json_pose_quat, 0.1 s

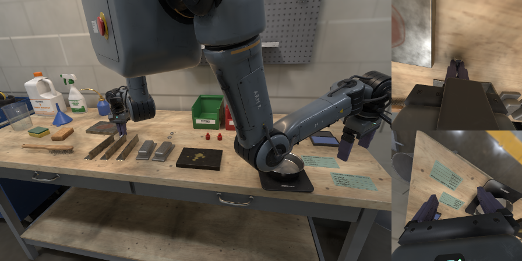R 520 -307 151, 13 7 -99, -99 9 -12, 94. L 24 568 14, 0 0 -100, 69 -72 0, 8. Base. Camera -197 -545 534, 47 77 -44, 84 -54 -5
{"right": {"position": [0.520, -0.307, 0.151], "rotation": [0.072, -0.674, 0.735, -0.016], "gripper": 0.094}, "left": {"position": [0.024, 0.568, 0.014], "rotation": [0.001, -0.927, -0.374, 0.000], "gripper": 0.008}, "base": [0.000, 0.000, 0.000]}

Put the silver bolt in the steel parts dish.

{"left": {"position": [0.024, 0.569, 0.033], "gripper": 0.000}}
